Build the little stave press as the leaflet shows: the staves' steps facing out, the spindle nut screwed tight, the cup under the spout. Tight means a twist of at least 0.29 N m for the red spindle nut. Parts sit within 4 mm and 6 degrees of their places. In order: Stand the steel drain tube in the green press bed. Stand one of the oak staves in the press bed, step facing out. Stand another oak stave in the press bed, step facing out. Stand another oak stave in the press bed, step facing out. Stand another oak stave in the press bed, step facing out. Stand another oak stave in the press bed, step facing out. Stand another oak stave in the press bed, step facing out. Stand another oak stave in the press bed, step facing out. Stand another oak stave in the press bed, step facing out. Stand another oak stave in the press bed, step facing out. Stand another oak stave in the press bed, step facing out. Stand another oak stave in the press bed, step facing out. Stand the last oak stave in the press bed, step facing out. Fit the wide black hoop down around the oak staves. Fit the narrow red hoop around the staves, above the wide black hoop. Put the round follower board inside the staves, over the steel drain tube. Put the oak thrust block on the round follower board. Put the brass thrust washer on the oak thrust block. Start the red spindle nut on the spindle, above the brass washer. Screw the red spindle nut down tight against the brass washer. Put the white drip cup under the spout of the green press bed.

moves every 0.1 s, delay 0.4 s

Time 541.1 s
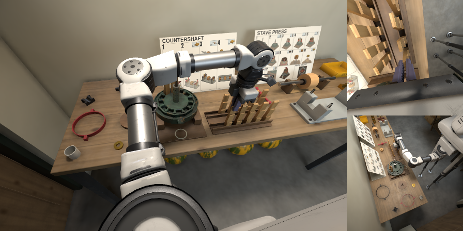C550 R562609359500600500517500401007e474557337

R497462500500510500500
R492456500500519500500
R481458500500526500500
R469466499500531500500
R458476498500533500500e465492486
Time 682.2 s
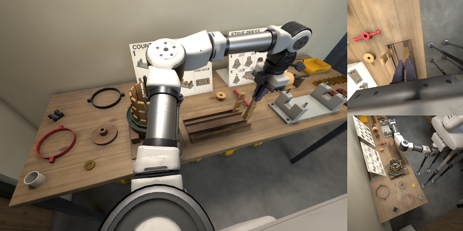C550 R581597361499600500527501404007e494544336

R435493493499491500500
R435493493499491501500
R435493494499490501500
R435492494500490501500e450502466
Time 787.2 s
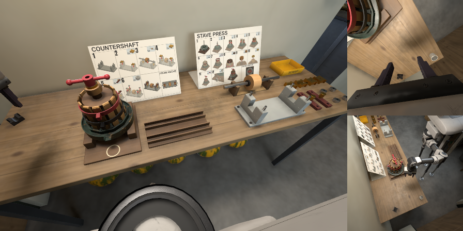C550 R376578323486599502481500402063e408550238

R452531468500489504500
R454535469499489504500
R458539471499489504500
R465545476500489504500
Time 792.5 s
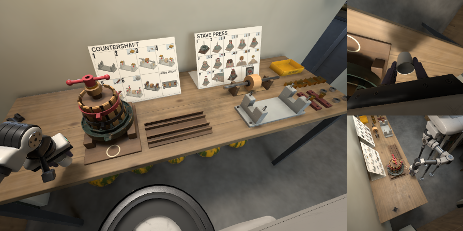C550 R402624309479596520428499430041e415573207

R542507511500517500500
R524512506500510500500
R510510502
R503504501
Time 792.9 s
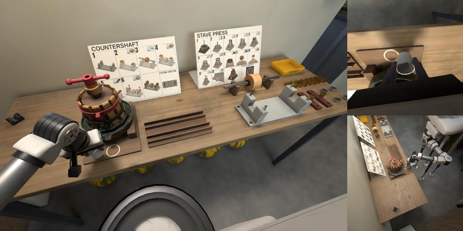C550 R425622316487596525410500457041e412572213

hold
hold
R498507498
R497514498
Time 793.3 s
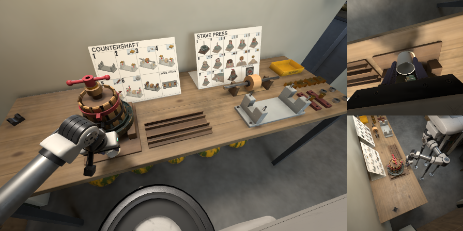C550 R437627319492596527404500473041e410575219

R496514502
R496509508
R496504513
R496502514
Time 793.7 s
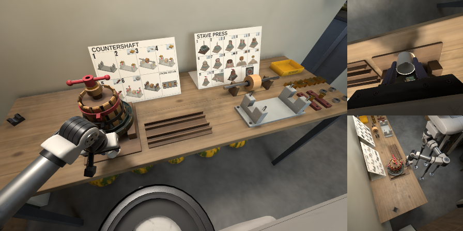C550 R437629318492596527404500473041e410575219

R498502510
R499503505
hold
hold
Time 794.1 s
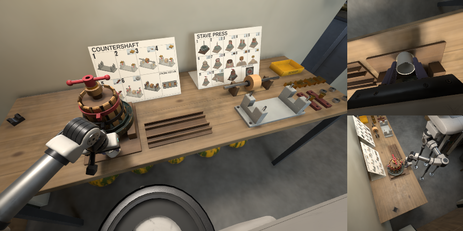C550 R435632322492596527404500473041e409577221

hold
R500500500500500500516
hold
hold
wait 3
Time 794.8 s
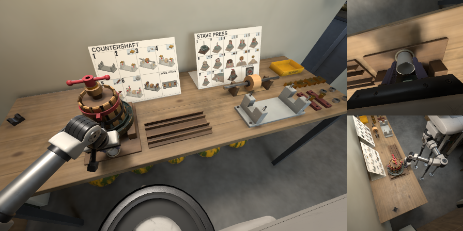C550 R435633324492596527404500473041e408578224

R500495497
R502486491
R502476484
R500470479
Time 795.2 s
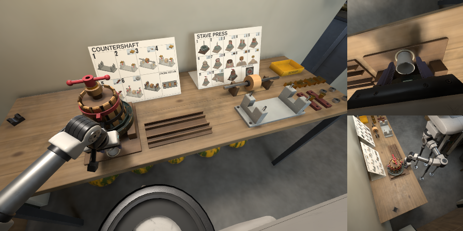C550 R435633324492596527404500473057e408578224

R495465474
R490460469e517489465
R487458467
R487458466
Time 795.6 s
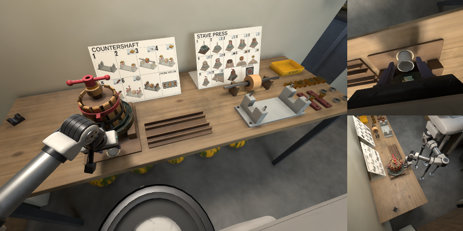C550 R435628321492596527404500473057e409575220

R488464471
R491474478
R494485487
R497493495
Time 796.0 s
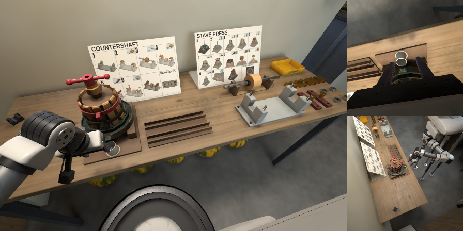C550 R432611308492596527404500473057e416568206

hold
hold
hold
hold
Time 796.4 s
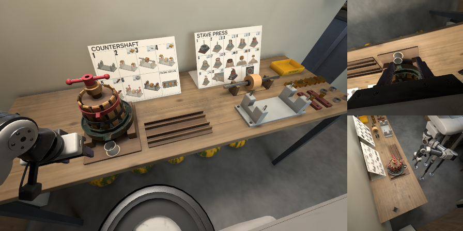C550 R429599299492596527404500473057e422566196

hold
hold
hold
hold
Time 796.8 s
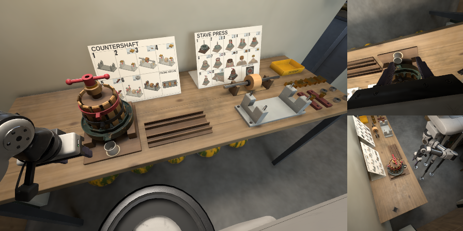C550 R429599299492596527404500473057e423566196

hold
hold
hold
hold
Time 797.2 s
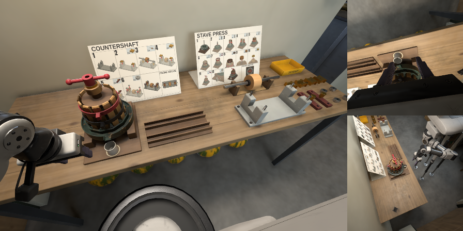C550 R429599299492596527404500473057e422566196

hold
hold
hold
hold
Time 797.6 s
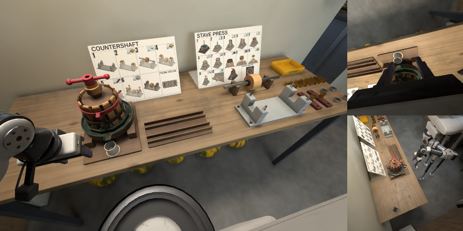C550 R429599299492596527404500473057e422566196

done
